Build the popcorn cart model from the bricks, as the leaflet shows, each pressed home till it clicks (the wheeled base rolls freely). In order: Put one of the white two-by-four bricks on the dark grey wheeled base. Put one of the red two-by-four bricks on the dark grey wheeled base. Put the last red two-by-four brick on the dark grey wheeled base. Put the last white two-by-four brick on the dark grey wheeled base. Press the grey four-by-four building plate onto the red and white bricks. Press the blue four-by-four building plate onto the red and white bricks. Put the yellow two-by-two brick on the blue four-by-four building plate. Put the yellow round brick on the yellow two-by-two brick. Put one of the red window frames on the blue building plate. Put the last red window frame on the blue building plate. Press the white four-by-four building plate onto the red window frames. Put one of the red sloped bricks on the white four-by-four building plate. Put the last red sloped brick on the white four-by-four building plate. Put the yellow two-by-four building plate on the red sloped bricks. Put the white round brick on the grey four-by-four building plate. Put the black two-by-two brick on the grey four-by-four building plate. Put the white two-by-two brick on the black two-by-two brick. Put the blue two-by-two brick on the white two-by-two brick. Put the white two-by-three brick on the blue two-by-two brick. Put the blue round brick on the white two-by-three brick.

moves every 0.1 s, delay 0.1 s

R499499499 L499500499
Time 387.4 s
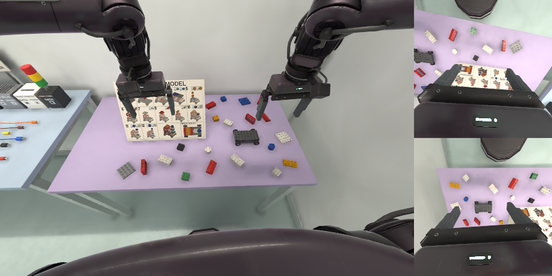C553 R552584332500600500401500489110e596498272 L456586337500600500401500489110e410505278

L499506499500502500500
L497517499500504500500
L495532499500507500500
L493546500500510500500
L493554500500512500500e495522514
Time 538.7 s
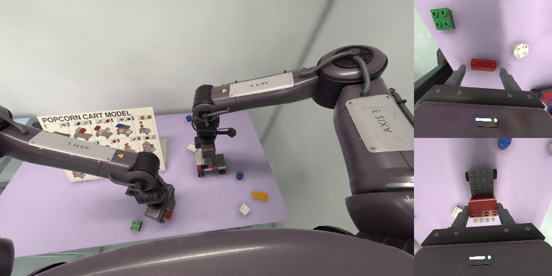C553 R498640331500600501513501401063e564541315 L460660284500600500529500596080e398549290

L501516499e497520497
L500509498e497513497
Le498505498
hold
L501499499500501500470
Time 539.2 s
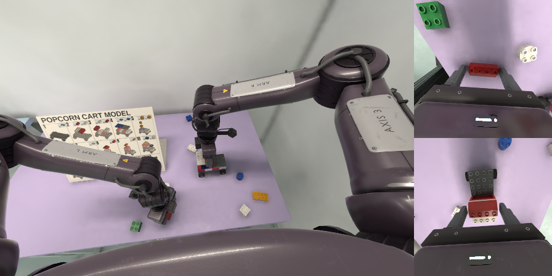C553 R499640330500600501513501401075e564541314 L460665283500600500529500596080e398557288

hold
hold
L500500500
hold
hold
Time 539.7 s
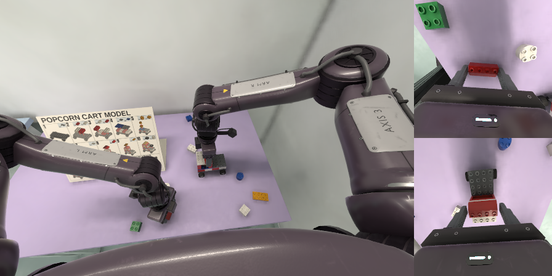C553 R499640330500600501513501401075e564541314 L460666283500600500530500596064e397557288

hold
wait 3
R501488499 L501488499
R503476498500500500473 L502475501500503500500
R511470493500501500500e512479494 L506464507500513500500
R522474485500503500500e520474490 L510460514500524500500
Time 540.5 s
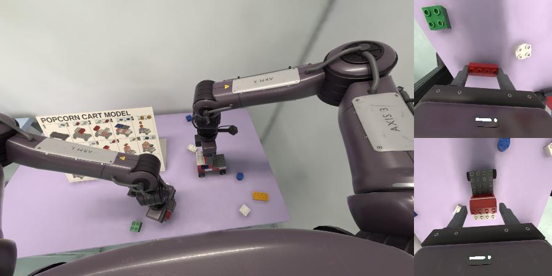C554 R499635330500600501513501401075e566538313 L460660283500600500531500595063e397553288

R535492479500504500500e531486489 L513466518500532501500
R545511474499505500500e540501488 L514476520500536501500
R549521471499506500500 L515483521500536500500
R548523471500506500500 L515486521500536500500e515484507
R548524470500506500500e545521480 L514487521501536500500e517484507
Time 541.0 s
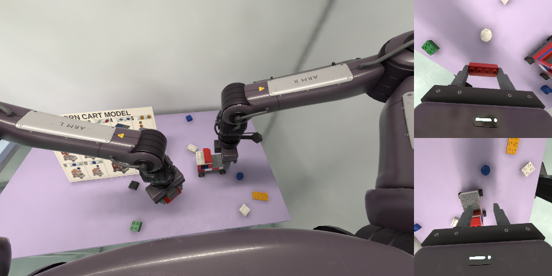C553 R518634319500600501505501400048e584533307 L466644293500600500579500562063e402540291

R547524470500506500500 L513488521501536500500e517486506
R547524470499506500500 L514488520500537500500e516487505
R544523472499506500500e540522466 L514488520500537500500e517487505
R538521476500505499500e536525464 L513487521500536500500e516487504
R533520480500504499500e529522466 L513488521500536499500e517487503
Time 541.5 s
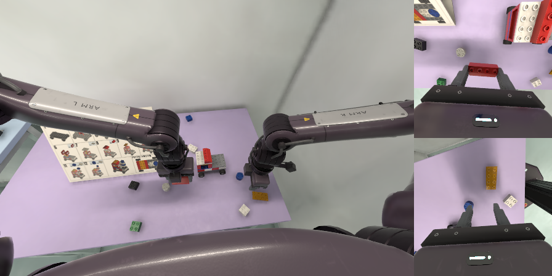C553 R543647303499600500493500400048e608544291 L474638305500600500600500497063e411532294

R522520486500503500500e518517476 L513488521500536499500e509493502
R511519492e508514488 L512488521500537500500e518486502
R504515497500501499500e502511498 L512488520500537500500
R501509499e498505503 L513487521501536500500
R499504499 L513488520501535500500
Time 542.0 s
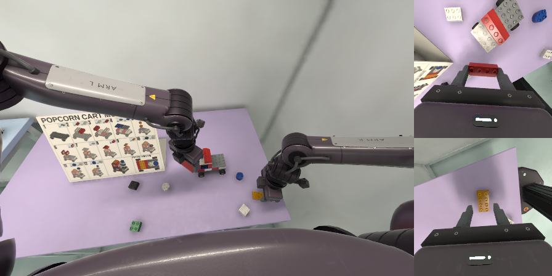C553 R554658297500600500488500401048e617554280 L482631317500600500575500433063e421524295

L512489519500534500500
L510492517500531500500
L508495514500526500500
L506502509501518500500
L503509505501511500500
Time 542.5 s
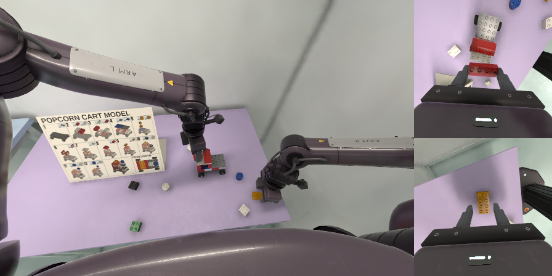C553 R554659297500600500488500401048e616554280 L488627327500600500524500403063e431519295

L501511502500505499500
L500509500
L499505498500500500500
L499501498
hold
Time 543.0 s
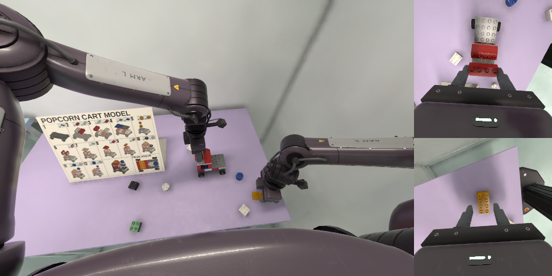C553 R554659297500600500488500401048e616554280 L489631329500600500514500401063e433522297

hold
hold
hold
R498500499 L498499499
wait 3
L499505499
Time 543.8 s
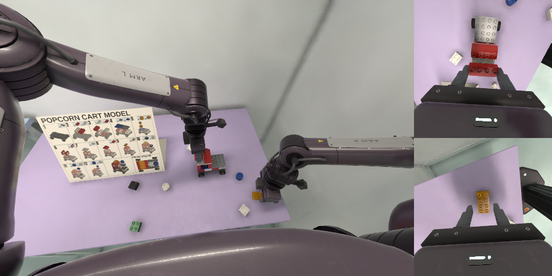C553 R553659297500600500488500401048e616554281 L489631329500600500514500401063e433522297

L499511499
R499499499 L500513499
L501511499
L501508499
L500505499
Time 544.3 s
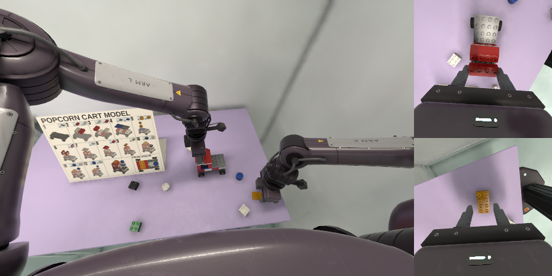C553 R553659297500600500488500401048e616554281 L489636329500600500514500401063e434525298

hold
L499500499
L499500499500501500500
hold
hold
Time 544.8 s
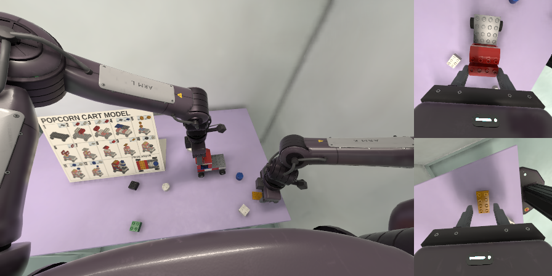C553 R553659297500600500488500401048e616554281 L489638329500600500513500401063e435526298

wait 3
L500499499
L501499499
L501500499
L501502499
L501503499
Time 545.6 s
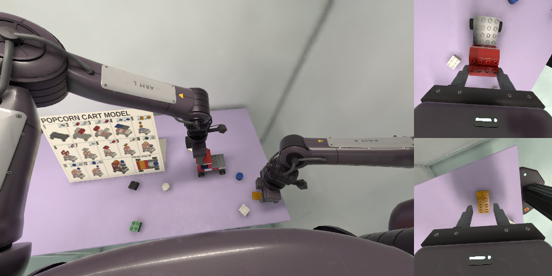C553 R553659297500600500488500401048e616554281 L490638329500600500513500401063e435526299

L501503499
L500504499
L499507499
L498510499
L498513499500500500500
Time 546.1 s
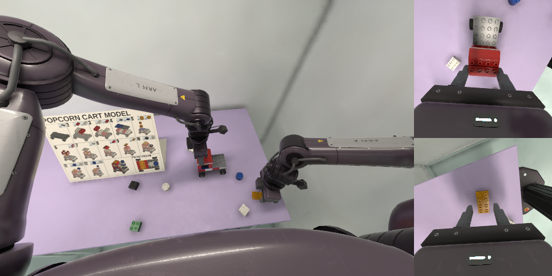C553 R553659297500600500488500401048e616554281 L491640330500600500513500401063e436527300

hold
hold
hold
hold
R500507500 L497505499
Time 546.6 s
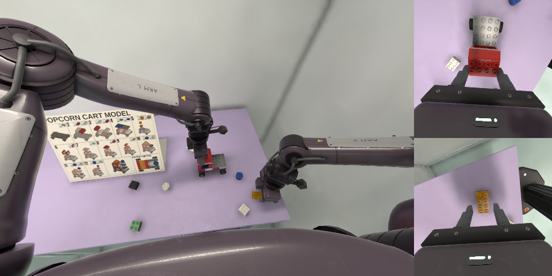C553 R553659298500600500488500401048e616554282 L491640330500600500513500401063e436528300

R501515499 L497501498500500500512
R501516498500501500500 L498500499
R500512498
R500507498
hold
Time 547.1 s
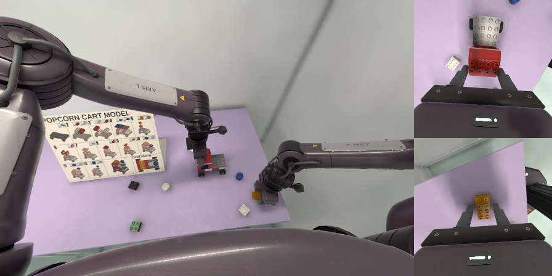C553 R554666297500600500487500401048e615557282 L491640329500600500513500401075e436527299

hold
R499499499500500500470
hold
hold
hold
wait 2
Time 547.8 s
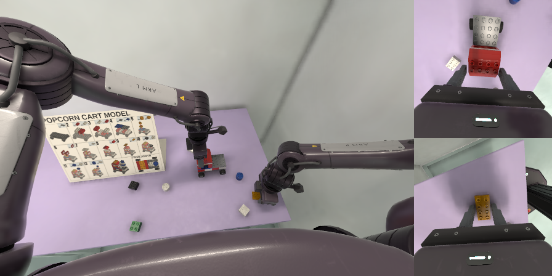C553 R554666297500600500487500401032e615557282 L491640329500600500513500401075e436528299

hold
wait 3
R499487499 L499487498
R497474500500498500500 L498475496
R489461505500490500500 L491465489
R478455510500481500500e489481519 L484462479
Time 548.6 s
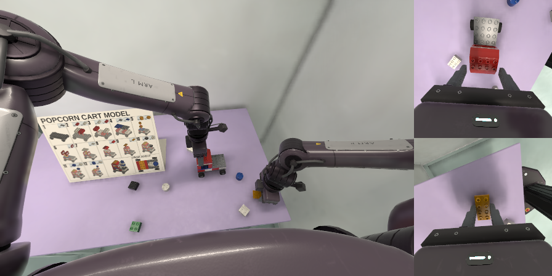C554 R553661297500600500488500401031e616555280 L490635329500600500513500401075e434524298

R467461517500472499500 L473471468e470475482
R460472522500466499500 L466484459
R457479523500464500500 L463492455
R457481522500463500500 L463495453
R458482522500463500500 L464496453
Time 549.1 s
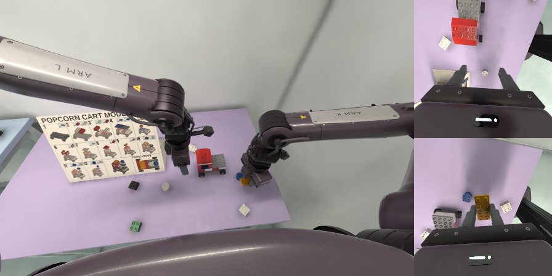C553 R536643307500600500541500409031e603546296 L476622311500600501513501401075e416513288

R457482522501463500500e457477525 L466496455
R458482521501463501500e455472519 L470497460
R458482522500463500500e456478516 L474501466
R459482522500464500500e458484513 L483508478e479515494
R461483522500466501500e460486509 L491513488e488519503
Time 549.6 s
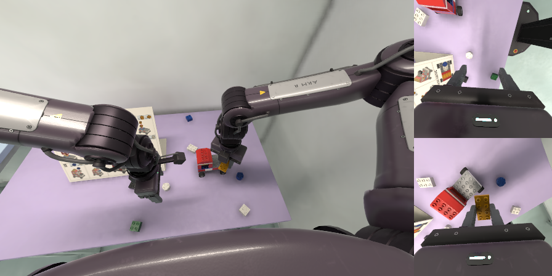C553 R514633319501600500590499457031e580535309 L459621289501600501513501401075e398512275

R466487520500469501500 L497513495
R471491516500474500500 L500509498
R481500510501482500500
R489508505501489501500
R496511501500495501500
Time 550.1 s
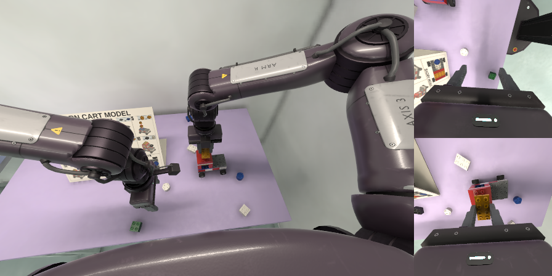C554 R496628329501600500600499508031e562530312 L457626286500600500513500401075e395518276

R499509500
L501500500
R501501499
hold
hold
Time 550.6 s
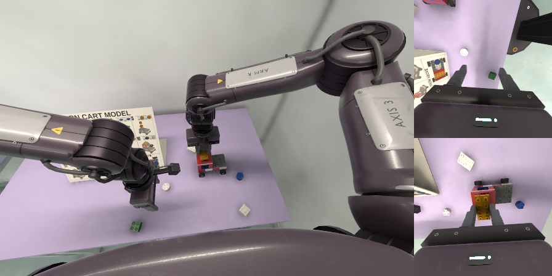C553 R495632330500600500599500513031e560532313 L457626286500600500513500401075e395518276

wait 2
R502500499 L502499499
L503499499
R502499499
L501500499
hold
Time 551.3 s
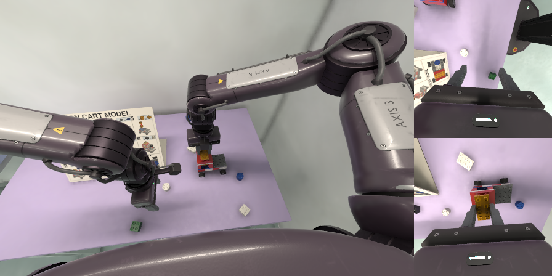C553 R495632330500600500599500513031e561532313 L457626286500600500513500401075e395517277

hold
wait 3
R501503499
R501506499
R501506499
R501504499501500500500
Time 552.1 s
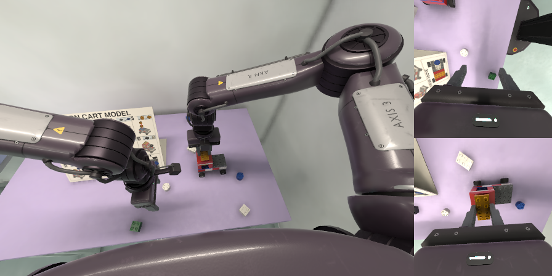C553 R495633330500600500599500513031e561533313 L457626286500600500513500401075e395518277

R501503499
R501503499
R500505499
R500507499
R501511499
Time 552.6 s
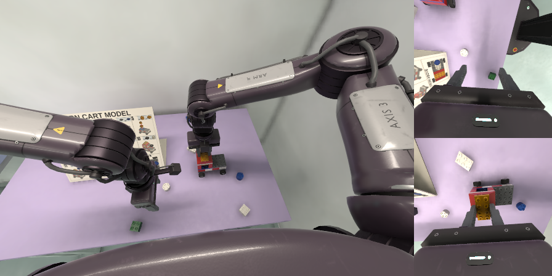C553 R495635330500600501599500513031e560534314 L457626286500600500513500401075e395518277

R502513499
R503513499
hold
hold
hold
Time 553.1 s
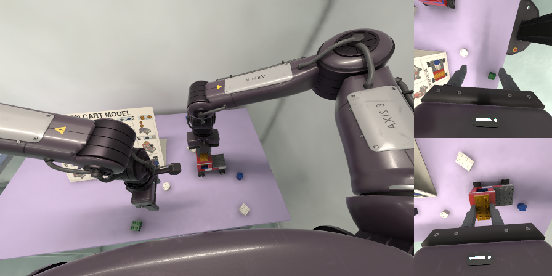C553 R495636331500600501599500513031e560535315 L457627287500600500513500401075e395518278

R503506499
R503501499499500499512
R502500499
hold
hold
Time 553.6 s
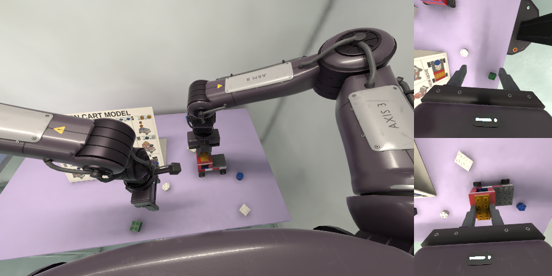C553 R495636330500600500599500513031e560534313 L457626287500600500513500401075e395518277

R501500498500500500500
hold
hold
hold
hold
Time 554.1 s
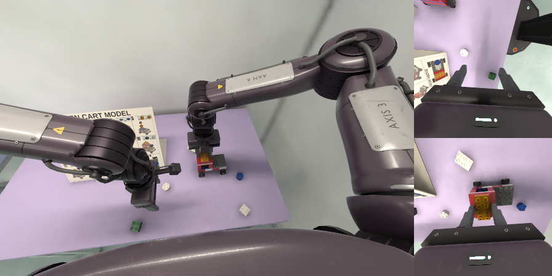C553 R495636330500600500599500513043e560535313 L457626286500600500513500401075e395518277

hold
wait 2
R503489498 L500492503
R507479495 L499488508500501500473
R518474485 L498507517e498511506
R530474475 L497532525500501500500e500529519
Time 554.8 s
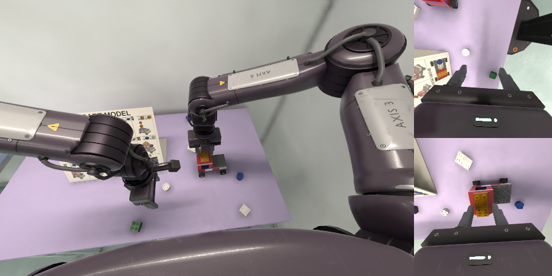C554 R497631329500600500599500513043e563532312 L457624288500600500512500401075e395516275

R538480471e540486486 L496544528500502500500e505535523
R540486469e541490484 L496545527500502500500e503540520
R536491470e537495484 L497541522501502500500e499544515
R530495474 L497537517e500537510
R521504482 L497530511501501500500e504526508
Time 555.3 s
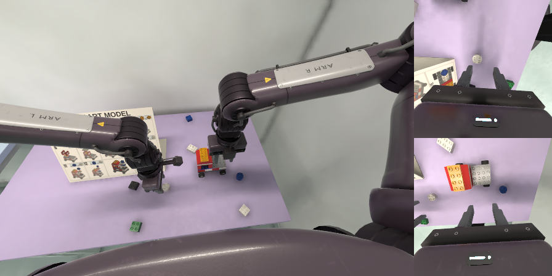C554 R514622314500600501599500513043e583526305 L455645302500600499509499400048e395536285

R511511490 L498523505e502521505
R505512496 L500516502e501518503
R501509499 L500510500e500515501
R500505499 L500504499
hold
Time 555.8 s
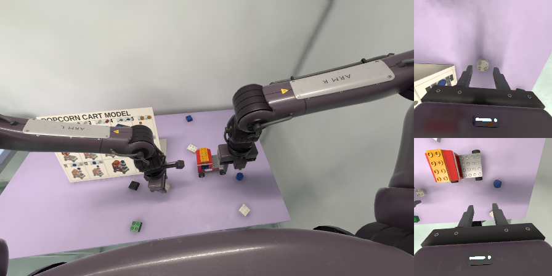C553 R521626309500600500599500513043e588528303 L454657306500600500508500400048e395547287

hold
hold
L501508500
L501517500
L501518499
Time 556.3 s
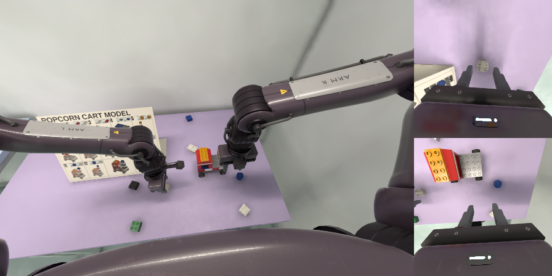C553 R521626309500600500599500513043e588529303 L454658306500600500508500400048e395548287

L500514499
L500508499
hold
hold
L500500499500500500470
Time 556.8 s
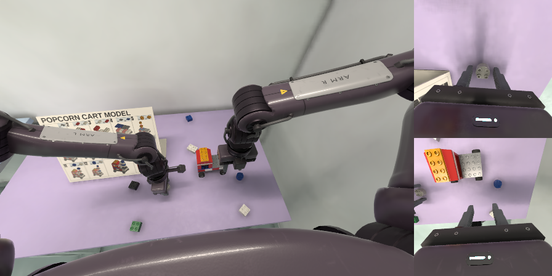C553 R521626309500600500599500513043e588529303 L454665306500600500508500400048e397552288

hold
hold
L500499499
hold
hold
hold
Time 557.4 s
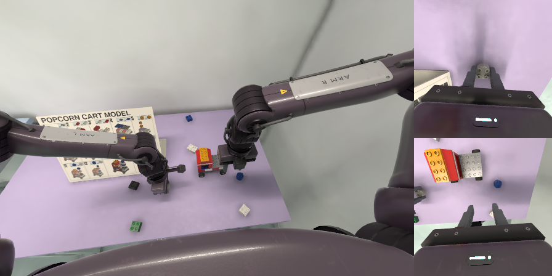C553 R521626309500600500599500513043e588529303 L454665306500600500508500400030e397552288

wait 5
R502488501 L500487499
R506477504 L502473500
R517479514 L512460505
R530487522 L523453509
R545495516 L536456516500499501500
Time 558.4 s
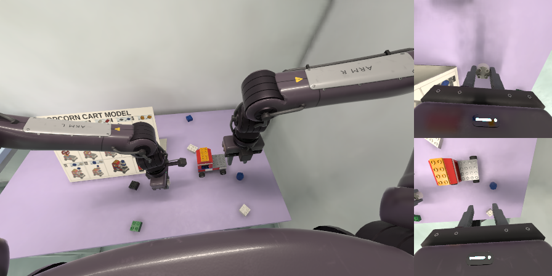C553 R526619314500600500599500513043e593526300 L458652308501600500508500400030e396546288

R555500502e542509467 L544463521
R557502486e544513459 L549466522500499500500
R553502476 L549467521500498500500
R546503474 L548468521e548477513
R539505477e527524458 L547468522500499499500e550473508
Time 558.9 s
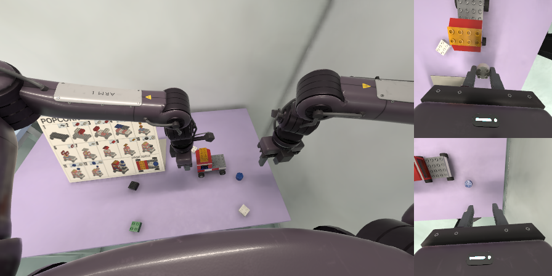C553 R554620310499600500599501513043e615533279 L482632319500600500511500401030e414537296

R527510484e516517471 L545469522501499499500e547480505
R514514490 L544473521501499499500e549481501
R505513495 L537487519e546489500
R501509498 L530501515500499500500
R499504500 L516514507
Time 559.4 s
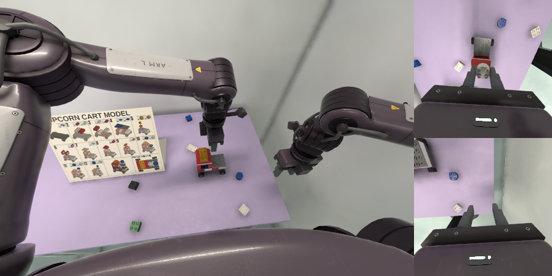C553 R564626304500600500599500513043e623543265 L505620331500600500513500401030e439525299

L504521501
L499519499501500499500
L498512499
L498505498
hold
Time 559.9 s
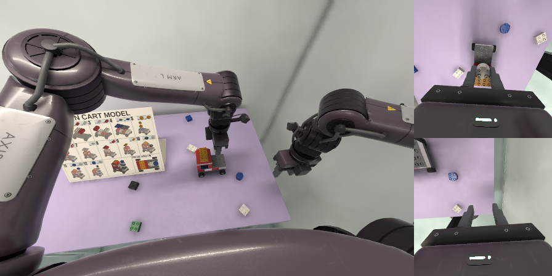C553 R564626304500600500599500513043e623543265 L508629332500600500513500401030e446531300

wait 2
L499499499
hold
R498499499
L498499499
R498499498
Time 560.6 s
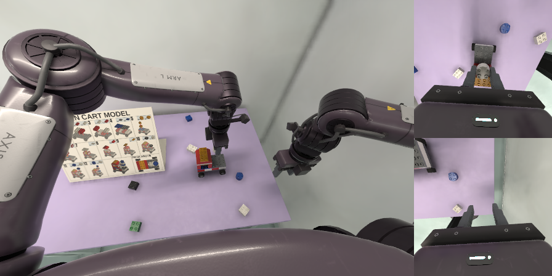C553 R564626305500600500599500513043e623543265 L508629332500600500513500401030e445531300

hold
R499499499
hold
L499505498
L499516498
L498526499
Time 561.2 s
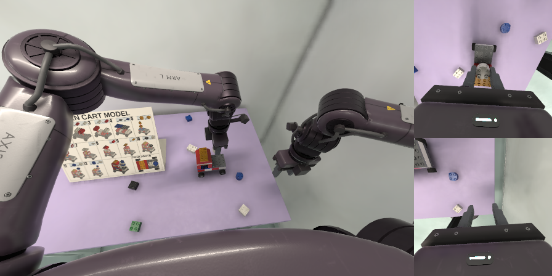C553 R564626304500600500599500513043e623542265 L508629332500600500513500401030e445531300

L498531499
L499529499
L498524498
L498517499
L497512499
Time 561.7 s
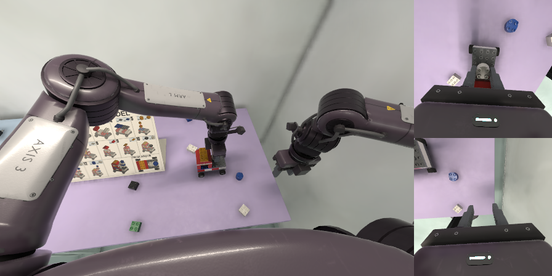C553 R564626304500600500599500513043e623542265 L507644331500600500513500401030e447540302

L498506498
L499502498
hold
L499499499
hold
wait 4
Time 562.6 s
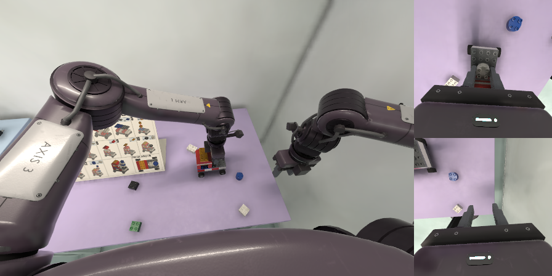C553 R564626304500600500599500513043e623542265 L507648332500600500513500401030e447542302

L499500499
L498502499
L498503498
L497503498
L497503499
L498504499
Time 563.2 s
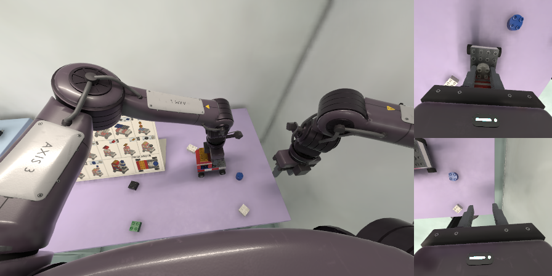C553 R564626304500600500599500513043e623542265 L506650331500600500513500401030e447543302

L499505499
L499506499
L499506499
hold
L498504499
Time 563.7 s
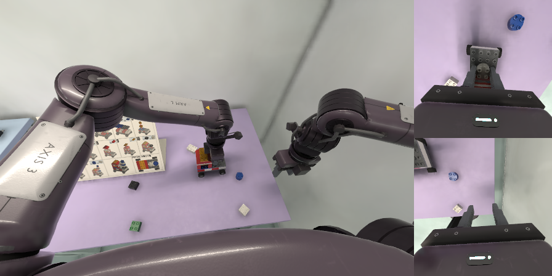C553 R564626305500600500599500513043e623542266 L506651332500600500513500401030e447544303

hold
hold
hold
hold
L498502499
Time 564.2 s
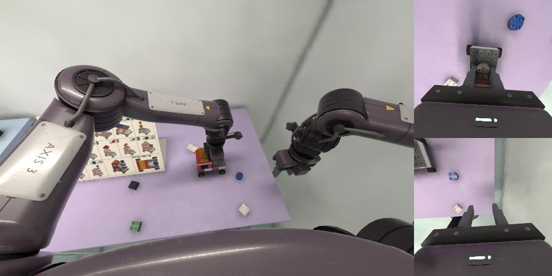C553 R564626305500600500599500513043e623542266 L506651332500600500513500401030e447544303

L498500499500500500512
L499499499
hold
hold
hold
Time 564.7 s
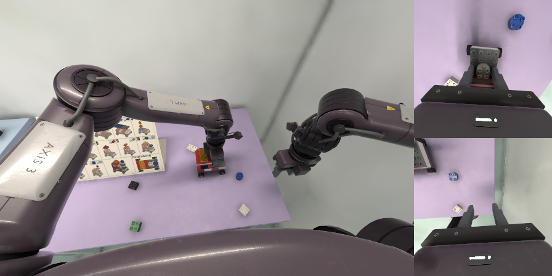C553 R564626304500600500599500513043e623542265 L506650331500600500513500401042e447544302

hold
L499488499
L498474499500500500505
L496458498500499500500
L493450496500497500500
L479454493500492500500
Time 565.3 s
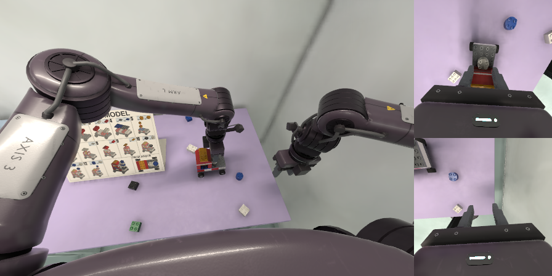C553 R564626304500600500599500513043e623542265 L505637331500600501514500401045e444537302

L463466489500486500500
L450482486499481500500
L443494484499479500500e447496488
L441500483499477500500e447499484
L441500483500477500500
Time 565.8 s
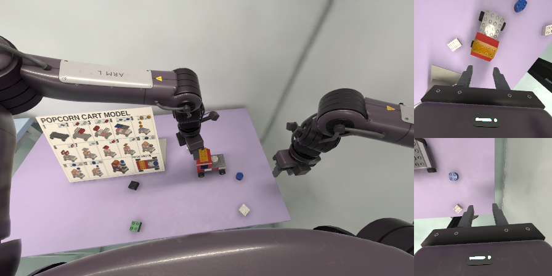C553 R564626304500600500599500513043e623542265 L482625325501600500544500410047e422528297

L442499483500477500500
L441500483499477501500
L441500483499478501500
L441500483500478500500e456505462
L442500483500477500500e460505459
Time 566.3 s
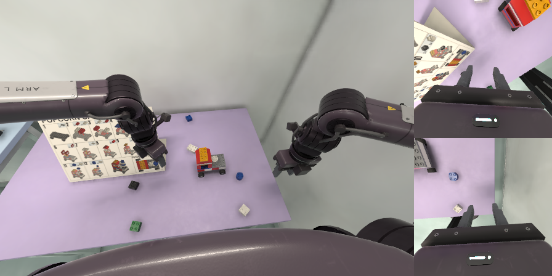C553 R564626304500600500599500513043e624543265 L450625316500600500578500438047e393531282

L442501482500477500500
L444507484500479501500
L451516486499481501500
L466532490499486501500
L480545494500492500500
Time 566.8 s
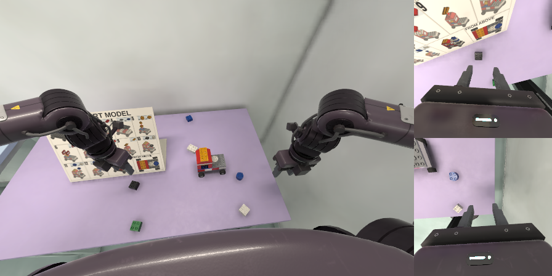C553 R564626305500600500599500513043e624543266 L421631309500600500596500473047e374537259

L492546497
L498541499
L501534499
L501526499e503516508
L500517499e501516504
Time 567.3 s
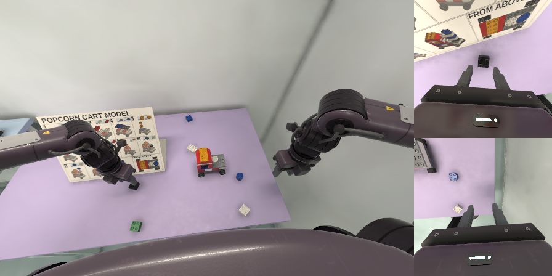C553 R564627305500600500599500513043e624543265 L418653308500600500597500477047e374546260

L500509499e500511501
L500503500
L500501499
hold
hold
hold
